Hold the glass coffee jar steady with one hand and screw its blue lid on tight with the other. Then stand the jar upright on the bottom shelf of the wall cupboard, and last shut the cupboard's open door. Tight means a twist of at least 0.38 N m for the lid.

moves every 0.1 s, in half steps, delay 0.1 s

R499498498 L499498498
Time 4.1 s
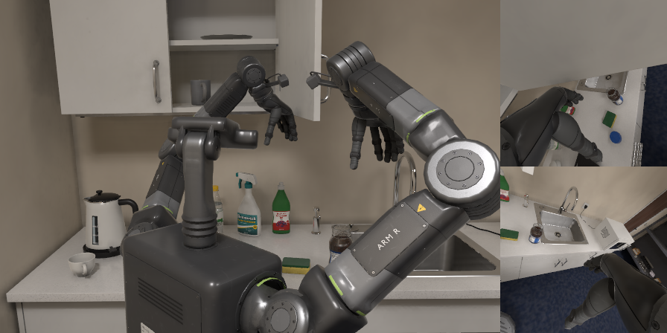C512 R564546469499600500572500569096t515488623i521606624m504606625r487607622l472604602e575537393 L523543554501600499430500429096t515512623i521394624m504394625r487393622l472396602e450550545

hold
Ri501500500r500489501l500498501
Ri502500500m501500500r500458494l502476507
Rm502500500r502436467l506446496
Rr503449447l507439468
Ri501500500r502476456l504462454
Rl502488463
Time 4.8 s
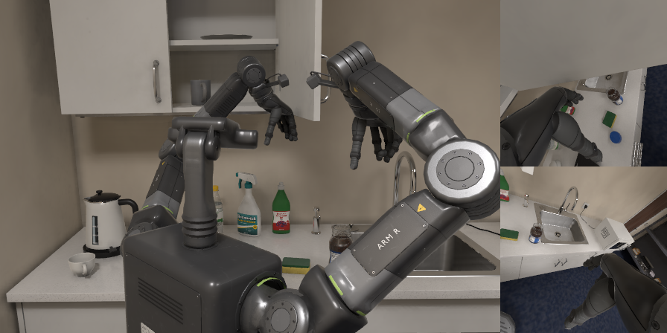C512 R564546469499600500572501569096t515488623i523606624m506606625r489543591l477551598e575537393 L523543554501600499430500429096t515512623i521394624m504394625r487393622l472396602e450550545

Rl500500483
Ri500498501r500501495l501500494
R492512509500498500500t500506501i500492501m500494500
R482532524502494501500t500510501m500490500
R475556541502490501500t500508501m500495500r500500499
